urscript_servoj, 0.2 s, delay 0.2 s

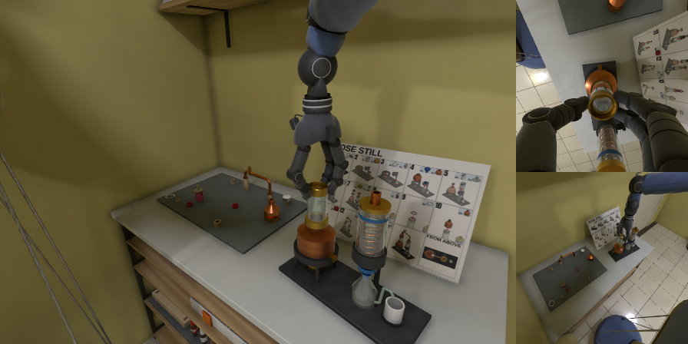R joints 65 67 -82 111 -79 -16 152, 614 -467 251, 2 -2 -100, 94 -34 3, 37, tips 0 -31 176, 15 28 178, -15 28 177. Torso joints 942. Base. Camera 102 -747 535, 68 62 -38, 65 -75 -5
servoj([1.1308, 1.1763, -1.4229, 1.9444, -1.3873, -0.2831, 2.6479])
rq_move(194)
set_thumb([0.000, -0.031, 0.176])
set_index([0.015, 0.028, 0.178])
set_middle([-0.015, 0.028, 0.177])
set_torso([0.942])
set_base([0.000, 0.000, 0.0000])

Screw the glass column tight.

servoj([1.1263, 1.1695, -1.4165, 1.9406, -1.4001, -0.2859, 2.7665])
rq_move(218)
set_thumb([0.000, -0.014, 0.170])
set_index([0.015, 0.014, 0.174])
set_middle([-0.015, 0.013, 0.173])
set_base([0.000, 0.000, 0.0001])
